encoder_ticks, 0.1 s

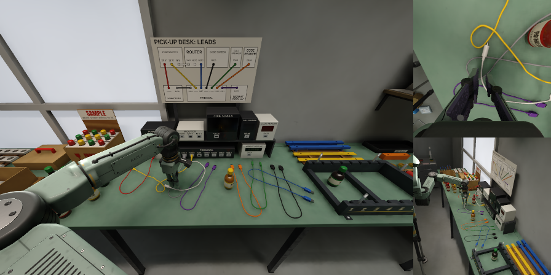R joints -74 102 89 111 -102 -86 -116, 667 145 62, 0 0 -100, 99 -17 0, 14. Torso joints 609. Base. Head 0 33. Camera 245 0 579, 84 0 -54, 0 -100 0
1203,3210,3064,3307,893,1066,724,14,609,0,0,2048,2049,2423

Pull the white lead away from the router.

1200,3185,3102,3315,931,1093,741,12,610,0,0,2048,2048,2423
